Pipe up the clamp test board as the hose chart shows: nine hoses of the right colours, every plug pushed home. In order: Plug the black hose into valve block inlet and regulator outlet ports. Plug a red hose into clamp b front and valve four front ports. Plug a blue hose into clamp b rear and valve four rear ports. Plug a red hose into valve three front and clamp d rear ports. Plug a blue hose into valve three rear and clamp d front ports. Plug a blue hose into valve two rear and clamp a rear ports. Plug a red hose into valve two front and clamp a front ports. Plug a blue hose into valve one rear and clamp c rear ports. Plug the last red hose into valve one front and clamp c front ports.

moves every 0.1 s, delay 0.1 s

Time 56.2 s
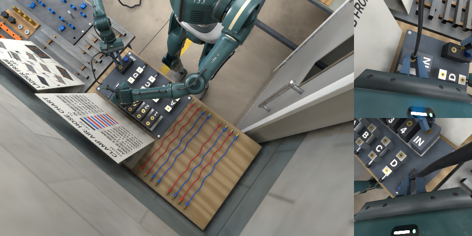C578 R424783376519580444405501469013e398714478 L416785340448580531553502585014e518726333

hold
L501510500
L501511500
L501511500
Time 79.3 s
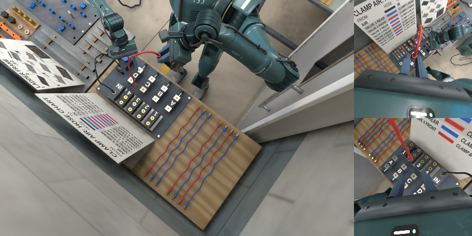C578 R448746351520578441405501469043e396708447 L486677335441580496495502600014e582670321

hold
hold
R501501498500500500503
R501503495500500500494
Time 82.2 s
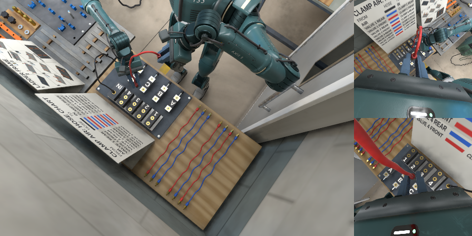C578 R454753336520579443405502469015e401711431 L486677335441580496495502600014e582670321

hold
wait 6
R499501500500501500500 L499502501500502500500
R497501499 L498506501500504500500
R494503499499502500500 L495512501500506500500
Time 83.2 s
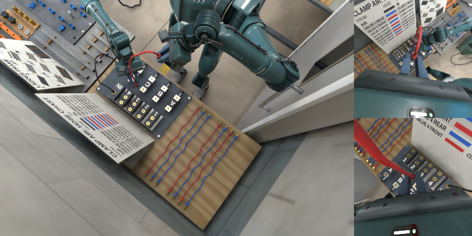C578 R454753336520579443405502470014e401711431 L486677336441580497497502600014e582670321

R491504499499503500500 L493518501500509500500
R489505500500504500500 L492524501500512500500
R487505499500504500500 L492527501500514500500
R488505499499504500500 L491528502500514500500
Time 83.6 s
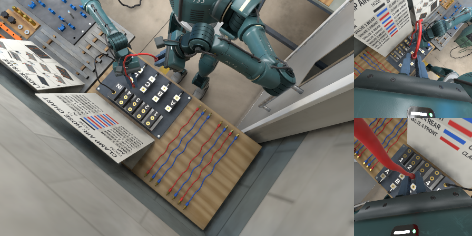C578 R450754336517579441403502474014e400712433 L483686336441581506512502599014e581675319

R488505499499504500500 L490528503500514500500
R489506500499504500500 L490527503500514500500e495513496
R489507500500504500500 L491527502500514501500
R490507500500504501500 L492528503500514501500
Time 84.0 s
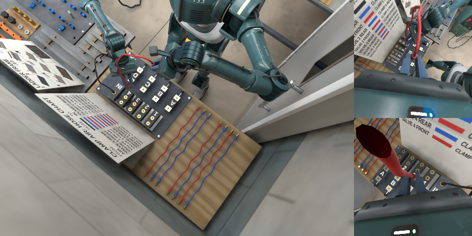C578 R444757336513578439402502481014e400714435 L478699337444580519535502594014e578683316

R490507499500504501500 L493529503500514500500
R491508499499504500500 L494532503500514500500
R491508498499503500500 L496536504500513500500
R491509498500503500500 L500539504500512500500e498517498
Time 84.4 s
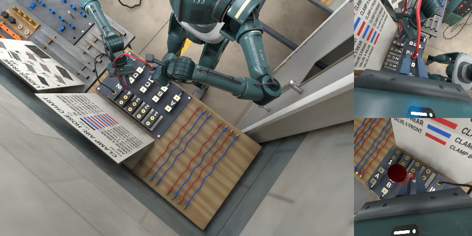C578 R440760335510578438401501486014e400715436 L475711338448580530552502586014e576689315

R492509498500503500500 L503539504500511500500
R492510498500503500500 L506540506500510500500
R492510499500503500500 L507541507500509500500
R494510499e501501501 L507541505500509500500
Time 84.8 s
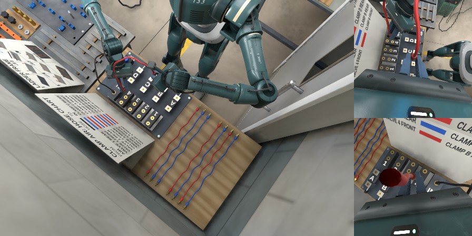C578 R436764334507578438401501490014e400717437 L476728341454580537565502576014e576697314

R496511499500502500500 L506541504500509500500
R497511499 L505540504499509500500
R497512499500502500500 L505540506500509500500
R496512499 L504541507500510500500
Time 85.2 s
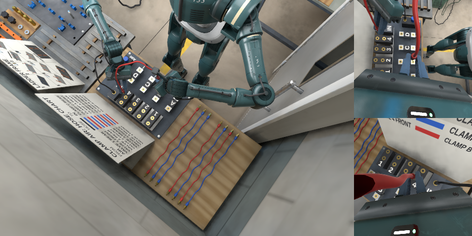C578 R435769334506578438400501492014e400718437 L478745343459580543574502567014e577704314

R497512499500501500500 L504542507500509500500e495516501
R496511499500501500500 L504541507499508500500
R496512499 L504541506500506500500
R498512500500501500500 L503540505500504500500
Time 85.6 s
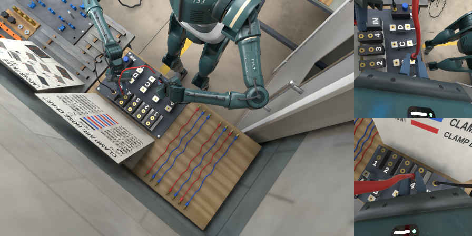C578 R433774333505578438400501494014e401721437 L480763346465580548583502556014e575712315

R500512500 L504540503
R499511500 L504537503
R499510500 L502531503e497510503
R499507500 L501523503500501500500
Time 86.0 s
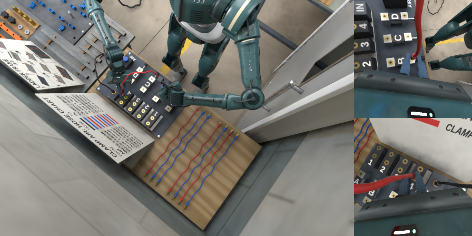C578 R432779333504578438400501495014e402724437 L481780348466580549584502555014e574720316

R500503500 L500514502
L501507500
hold
R500500500
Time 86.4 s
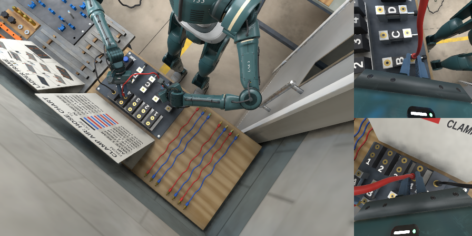C578 R432781333504578438400501495014e402724437 L481785348467580549584502554014e573722317

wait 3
L500500500
hold
L500501501500499499500
L500502501
L500503501
L500504501
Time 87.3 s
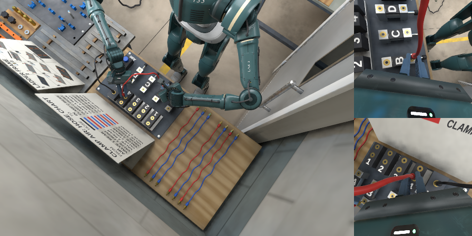C578 R432781333504578438400501495014e402724437 L481785348467581549584501555014e573722317

L500505501
L500505500
L500504500
L499504500499499500500
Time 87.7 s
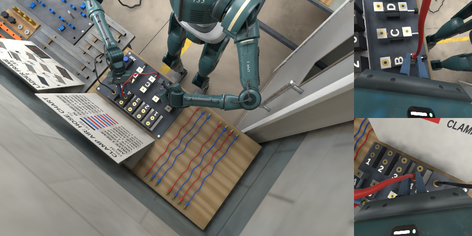C578 R432781333504578438400501495014e402724437 L481787349467581549584501554014e573723317

L500504500
L500504500500500500500
L500505500
L500506501
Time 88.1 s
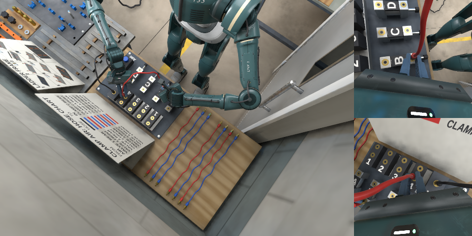C578 R432780333504578438400501495014e402724437 L481788349466581549583502555014e573724318

L500507500
L500508500
L500509500
L500510500
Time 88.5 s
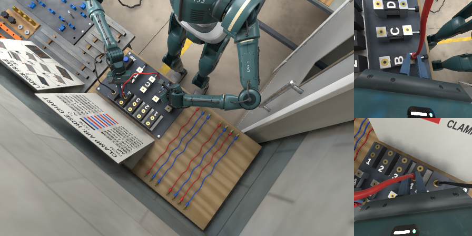C578 R433780333504578438400501495014e402724437 L481789349466580549584502555014e573724318

L500499500
hold
hold
hold
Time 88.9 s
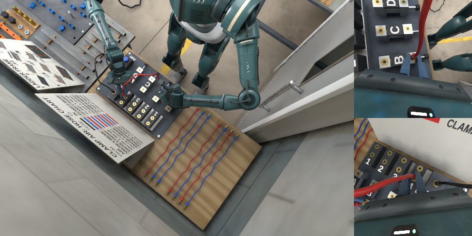C578 R432781333504578438400501495014e402724437 L481790348467581548584501555014e573724318

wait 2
L500497501
hold
R500501500
R500503500
R501504500
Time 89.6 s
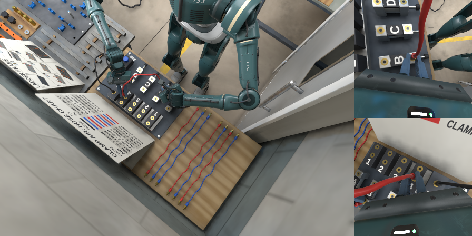C578 R432781333504578438400501495014e402724437 L481790348467581548583501555014e573724318

R501504500
R501504500
R501505500
R500505501
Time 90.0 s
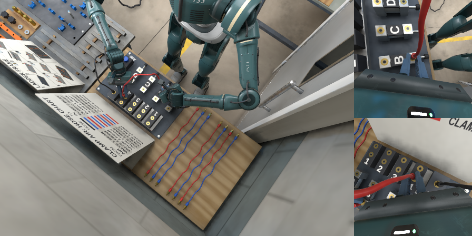C578 R433783332504578438400501495014e403725437 L481790348467581548583501555014e573724318

R500504501
R500503501
R500504501
R500505501
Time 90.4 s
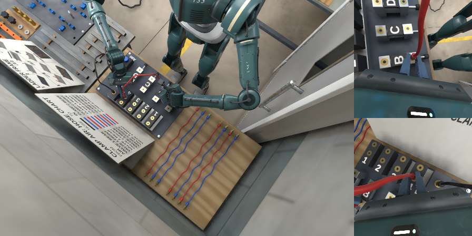C578 R433784333504578438400501495014e403726437 L481790348467581548583502555014e573724318

R500506501500500501500
R500507501
R500508501
R500509501
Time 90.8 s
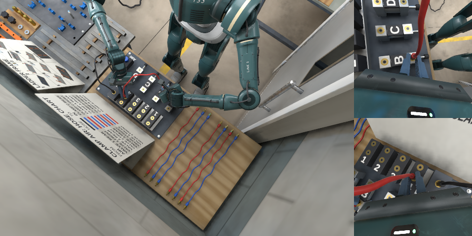C578 R433785333504577437400500495014e403727437 L481790348467581548583502555014e573724318

R500510501
R500512501
R500513501
R500511500
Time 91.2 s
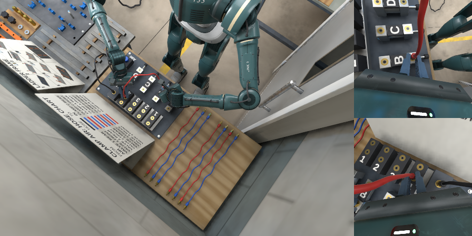C578 R433787333504577436400500495014e403728437 L481790348467581548583502555014e573724318

R500500500501500500500 L500500500500500500500
hold
R500500500
hold
